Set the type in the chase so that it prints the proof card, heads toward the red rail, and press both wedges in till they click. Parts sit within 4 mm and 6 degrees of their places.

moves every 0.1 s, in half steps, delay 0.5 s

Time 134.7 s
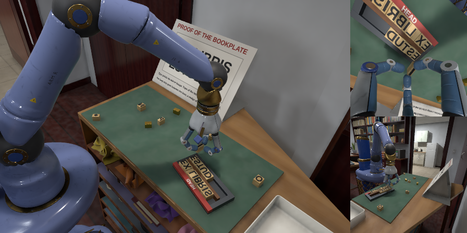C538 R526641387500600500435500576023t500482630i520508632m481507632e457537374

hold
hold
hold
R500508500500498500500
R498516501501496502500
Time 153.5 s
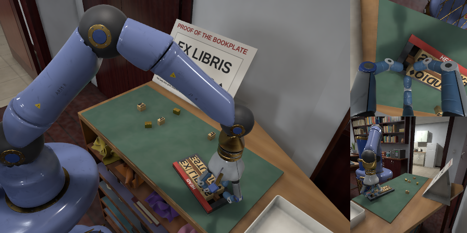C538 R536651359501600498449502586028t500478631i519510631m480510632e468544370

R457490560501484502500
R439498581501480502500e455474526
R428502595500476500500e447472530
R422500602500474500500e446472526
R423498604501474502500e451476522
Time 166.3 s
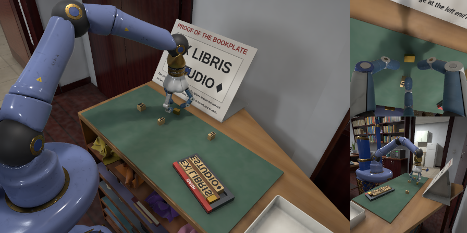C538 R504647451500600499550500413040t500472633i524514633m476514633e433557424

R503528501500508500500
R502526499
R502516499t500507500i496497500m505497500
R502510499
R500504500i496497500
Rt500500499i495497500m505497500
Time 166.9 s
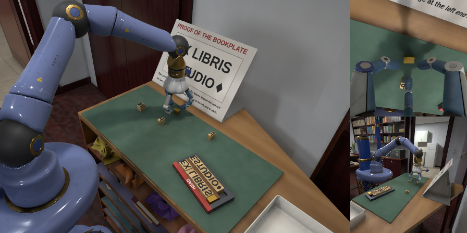C538 R504649451500600500548500412040t500472633i524514633m476514633e433558425

Ri499499499m502499499
Rt500501498i497498497m504498497
hold
Ri497499499m502499499
R500498500t500502500i498498500
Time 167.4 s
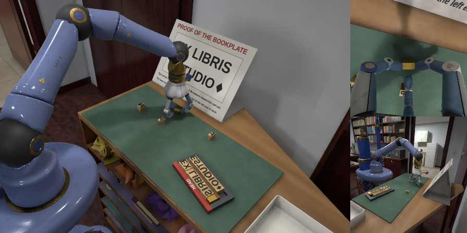C538 R504654451500600500546500411030t500478633i521512633m480511633e434560426

R500492500m500500501
R500482500
R502472495t500503499i498497498m501500500
R506462489500496500500
R513456470500490500500
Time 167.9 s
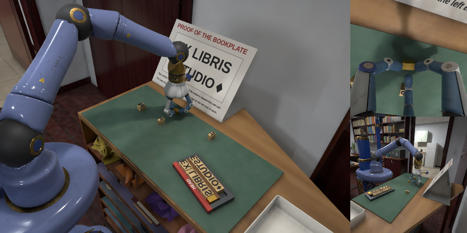C538 R504654451500600500546500411025t500477632i518511632m484509630e434560426

R522456447498482501500i496496498m501499499
R531466421498472501500t500503498m501499499
R538482403500464500500t500504498m502499499e527472462
R540494391501462502500i496495497
R539500385500460500500
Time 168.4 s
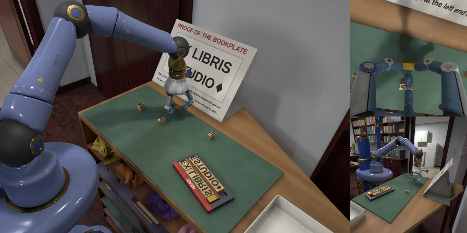C538 R505648450500600500547500412025t500478633i518511632m485509631e433557424

R539500385500460500500m501499500
R540498382498460501500
R543498383498460501500
R542500381499458498500
R540500382499458498500e545496452
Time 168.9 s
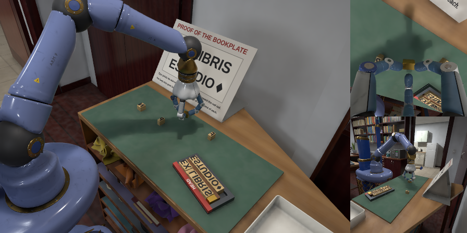C538 R513641428499600500569500427023t500478633i518512633m486508630e439549414

R541498384500460500500e545502454
R540498386500460500500e548506451
R542500381500460500500
R537504390499462498500
R534510402499466498500
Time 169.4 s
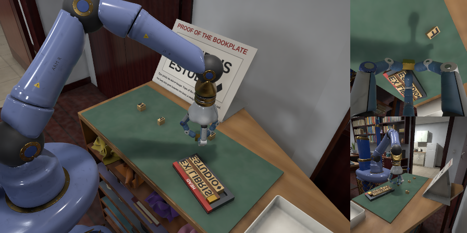C538 R524641397500600500591500458022t500478633i518512633m487507630e451544400

R527514427499472498500
R521516447500480500500
R512512468500490500500
R505506487499496498500
hold
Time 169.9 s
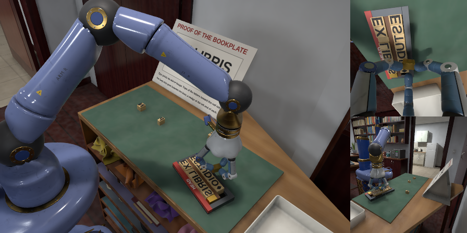C538 R535642366500600500600500493022t500478633i518512633m487507630e464546386

hold
hold
R499506503495500498500
R499510503491498495500i497494497
R497512503493498494500
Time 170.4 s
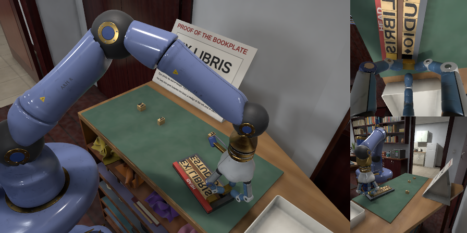C538 R540645353500600500600500509022t500478633i518512633m487507630e470549379

R496512502
R492510501
R490506498
R492506497
R497508499
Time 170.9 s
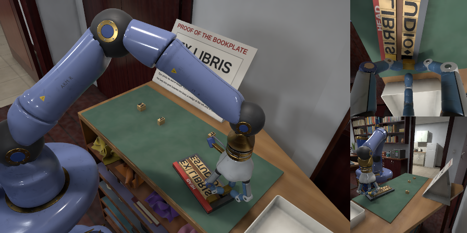C538 R540646354502600497600498510022t500478633i518512633m487507630e469549381

R501510502
R501508502
R500504500
hold
hold
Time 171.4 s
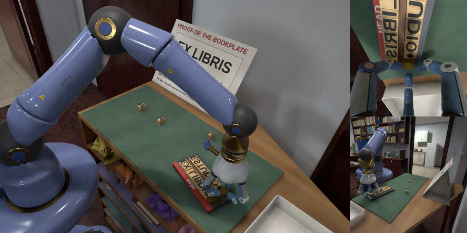C538 R538649354504600496599497510022t500478633i518511633m487507630e468548381

R502502499t500502499i498497499
Rt500500501i499500500
Rt500499500i501500500m499501500
R500498500m499500500
R500492500t500498500i501501500m499501500
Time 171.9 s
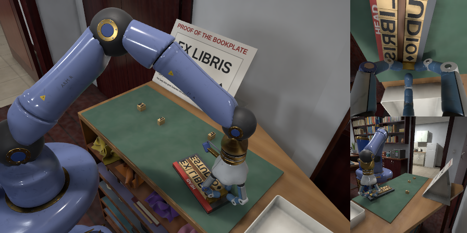C538 R538651354503600496599497510022t500478633i518511633m487507630e469549382

R499488503t500504500i497498500m500500503
R496488506501506502500t500506500i496497500m502499503
R494492507504510505500t500506500i496496500
R496498506506512504500t500505500i495497500m504498500
R497502503506514504500t500504500i495497500m504498500
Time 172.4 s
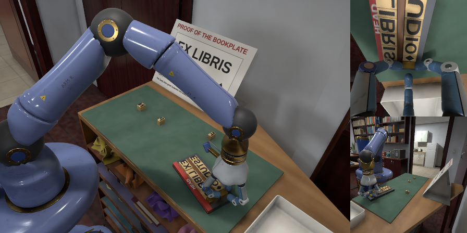C538 R538651354503600495599497510024t500477633i519511633m487508630e469549382

R499506503t500504500i495497500
R498510501t500505500i495497500
R498512501t500502499i499499499
R500512500t500503498i495497497m505497497
R502512499t500506496i491495493m509495493
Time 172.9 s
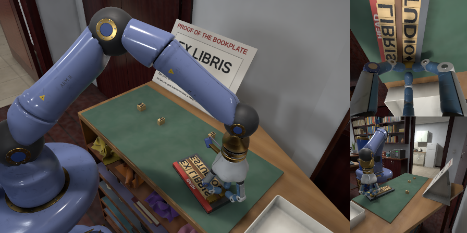C538 R537649355501600498600499503013t500484633i514508633m489506633e469549381

R500514500m509495494
hold
Rm506496496
Ri494497497
hold
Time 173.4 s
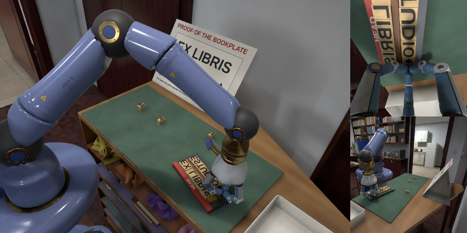C538 R537651356500600499600500500002t500489631i508504631m493504631e470550381

R500508500t500502499i495498497m505497497
R500498500
R498484501
R498460501t500498500i500500499m501500498e485486505
R494436501t500498501i502502501m498502500e476476504
R487416499t500490503i509506503m490506502
R480402500t500486502i514509502m485509502
R477400501t500482502i517510502m482510502
R476404504t500483503i517510505m483510505
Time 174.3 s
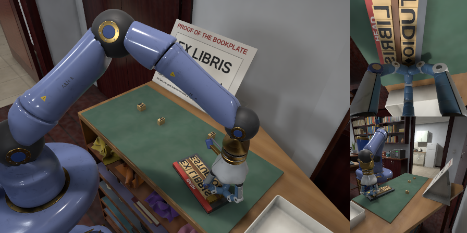C538 R537649356500600499600500500000t500491630i506503630m494503631e470549381

R478422501t500485508i517510511m483510511
R483442501t500487512i511506511m490506511
R491470500t500492509i508505508m492505508
hold
Rt500499501
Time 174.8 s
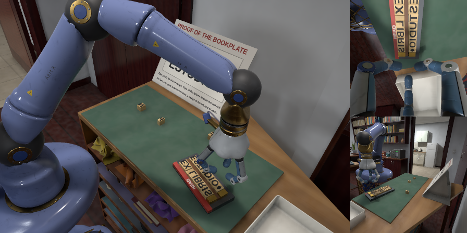C538 R533626356501600499600499500034t500474633i521512632m478512633e459540380

hold
Rt500498500
hold
Rt500499500
hold
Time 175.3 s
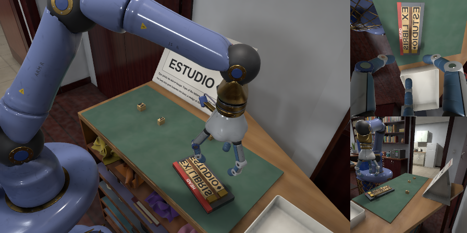C538 R530616356500600499600500500068t500459646i537522645m463522645e453535378

hold
hold
hold
hold
hold
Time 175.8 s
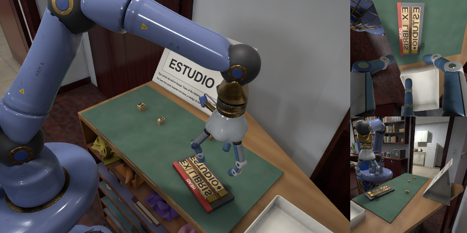C538 R530616356500600499600500500070t500457645i537522645m463522645e453535378

hold
hold
hold
hold
hold
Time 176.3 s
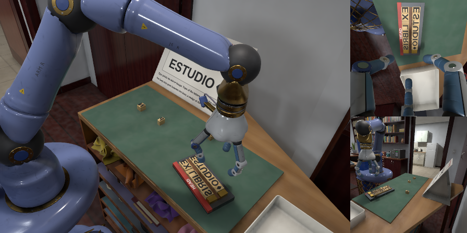C538 R530616356500600499600500500070t500457645i537522645m463522645e453535378

done
